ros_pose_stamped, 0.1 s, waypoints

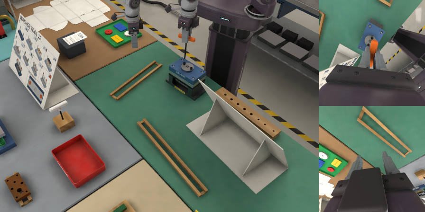R 394 -284 1029, 0 1 -100, 76 65 0, 60. L 353 -15 1134, 0 0 -100, -99 -12 0, 15. Base. Camera 1384 559 1974, -55 -39 -74, -57 82 0
right_pose: {position: {x: 0.3937, y: -0.2839, z: 1.0291}, orientation: {x: -0.416, y: -0.909, z: -0.003, w: 0.000}}
right_gripper: {position: 0.0604}
left_pose: {position: {x: 0.3526, y: -0.0151, z: 1.1338}, orientation: {x: 0.749, y: -0.663, z: 0.001, w: 0.002}}
left_gripper: {position: 0.0152}
base: {forward: 0.0000, left: 0.0000, turn_left: 0.000}

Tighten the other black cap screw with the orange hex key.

right_pose: {position: {x: 0.3929, y: -0.2845, z: 1.0295}, orientation: {x: -0.416, y: -0.909, z: 0.000, w: 0.002}}
left_pose: {position: {x: 0.3532, y: -0.0143, z: 1.1252}, orientation: {x: 0.799, y: -0.601, z: 0.000, w: 0.001}}
left_gripper: {position: 0.0002}
base: {forward: 0.0000, left: 0.0001, turn_left: 0.000}
